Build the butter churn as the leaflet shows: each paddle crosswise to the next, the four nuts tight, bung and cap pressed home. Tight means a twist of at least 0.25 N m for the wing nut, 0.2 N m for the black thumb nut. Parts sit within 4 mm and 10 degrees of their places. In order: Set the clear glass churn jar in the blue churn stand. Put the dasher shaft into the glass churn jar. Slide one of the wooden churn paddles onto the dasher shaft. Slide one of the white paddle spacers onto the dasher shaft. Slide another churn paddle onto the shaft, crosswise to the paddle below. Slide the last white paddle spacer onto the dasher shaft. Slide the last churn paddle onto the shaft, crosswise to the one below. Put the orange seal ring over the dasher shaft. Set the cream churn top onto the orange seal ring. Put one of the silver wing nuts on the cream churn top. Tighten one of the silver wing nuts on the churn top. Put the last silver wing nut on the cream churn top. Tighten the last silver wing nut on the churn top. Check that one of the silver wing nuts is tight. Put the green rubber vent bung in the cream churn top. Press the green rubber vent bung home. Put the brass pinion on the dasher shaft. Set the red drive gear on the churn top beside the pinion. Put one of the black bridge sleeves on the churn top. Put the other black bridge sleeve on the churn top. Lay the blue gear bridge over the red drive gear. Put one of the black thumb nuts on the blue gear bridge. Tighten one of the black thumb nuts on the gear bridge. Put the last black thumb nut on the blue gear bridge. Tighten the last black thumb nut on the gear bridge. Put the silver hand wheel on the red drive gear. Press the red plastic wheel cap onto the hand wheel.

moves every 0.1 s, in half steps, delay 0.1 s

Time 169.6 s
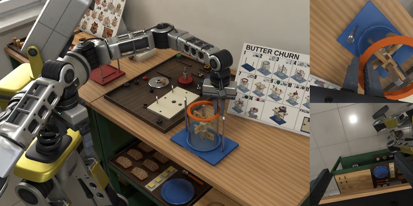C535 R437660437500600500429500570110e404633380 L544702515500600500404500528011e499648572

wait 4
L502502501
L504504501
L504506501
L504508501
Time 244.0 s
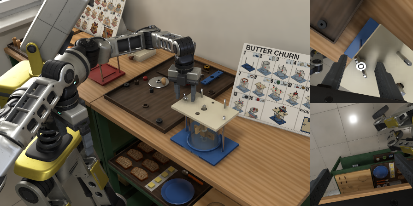C535 R437660437500600500429500570110e403632379 L516698536500600500598500482049e485662598

L502498501500396500500
L500500500500396500500
L498500499500396500500
L498500499500396500500
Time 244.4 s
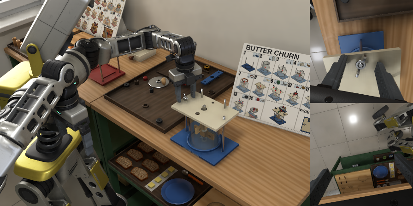C535 R437660437500600500429500570110e403632379 L516698536500600500581500558049e485663598

L500500500500396500500
L500500500500396500500
L500500500500394500500e499496502
L498500499500394500500
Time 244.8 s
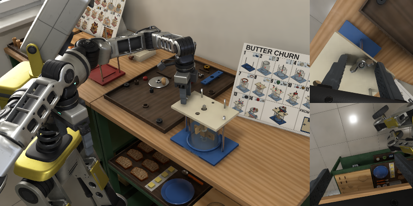C535 R437660437500600500429500570110e403632379 L516698536500600500515500599049e485663598

L498500499500396500500
L500500500500396500500
L499500502500396500500
L500500500498396499500
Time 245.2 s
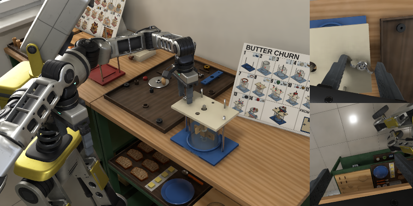C535 R437660437500600500429500570110e403632379 L515698536500600500439500579049e485663598

L502500501498396499500
L502500501500396500500
L500500500502402501500e500496500
L500500500500440500500
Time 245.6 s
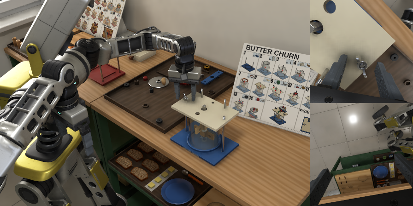C535 R437660437500600500429500570110e403631379 L516698536500600500401500512049e485664598

L500500500500480500500
hold
hold
L500500500500500500493
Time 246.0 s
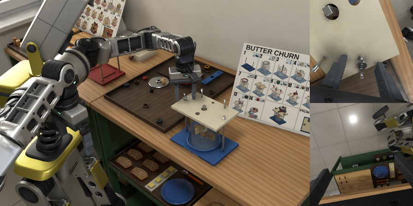C535 R437660437500600500429500570110e403631379 L516698536500600500400500494049e485663598

hold
hold
L500500500500502500504
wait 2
L500500500500500500493
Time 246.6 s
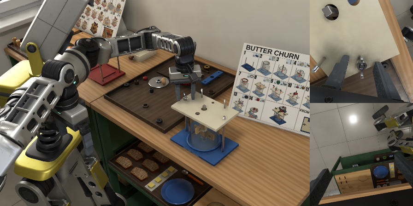C535 R437660437500600500429500570110e403631379 L516698536500600500400500495043e485663598

hold
L500500500500500500493
hold
L500500500500500500493
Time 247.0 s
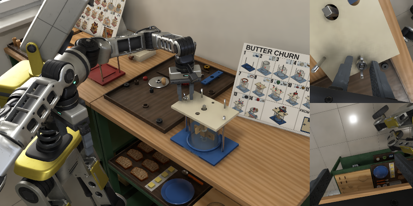C535 R437660437500600500429500570110e403631379 L516698536500600500400500494031e485663598

hold
L500500500500500500493
hold
L503500499500500500494
